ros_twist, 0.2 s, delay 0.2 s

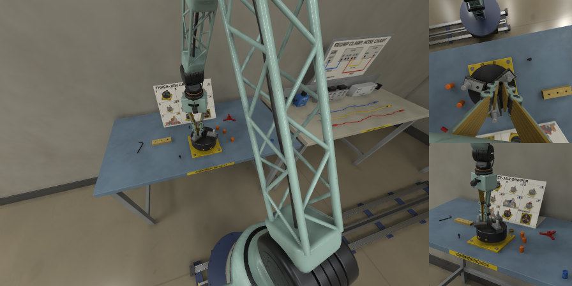R 697 121 145, 0 1 -100, 31 95 0, 11. Camera 55 189 745, 65 -17 -74, -26 -97 0

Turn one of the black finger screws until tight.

twist: {linear: {x: -0.001, y: -0.005, z: -0.010}, angular: {x: 0.01, y: -0.01, z: -0.44}}
gripper: {position: 0.000}
